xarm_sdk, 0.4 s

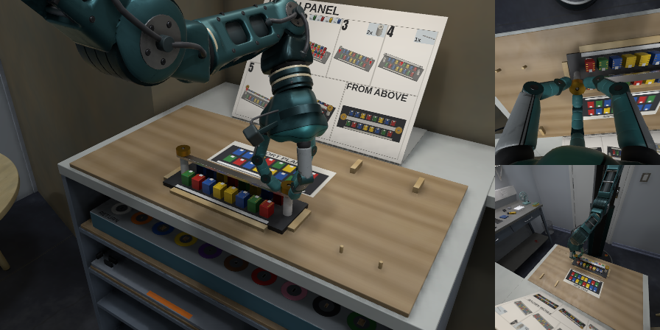R 427 -292 75, 0 1 -100, 91 42 0, 22, tips 0 -20 152, 17 10 152, -17 10 152. Base. Camera -178 -289 464, 86 9 -51, 10 -99 0
arm.set_servo_cartesian([426.9, -291.7, 74.5, 179.9, -0.4, 114.8])
arm.set_gripper_position(129)
arm.move_thumb(0.0, -19.8, 152.0)
arm.move_index(17.0, 9.8, 152.4)
arm.move_middle(-16.6, 9.6, 152.1)
base.move(0.0, 0.0, 0.0)

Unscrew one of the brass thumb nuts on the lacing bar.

arm.set_servo_cartesian([426.1, -291.0, 74.9, 180.0, -0.3, 163.8])
arm.set_gripper_position(29)
arm.move_thumb(0.0, -5.2, 144.5)
arm.move_index(-2.2, -1.9, 140.6)
arm.move_middle(1.7, -1.2, 141.3)
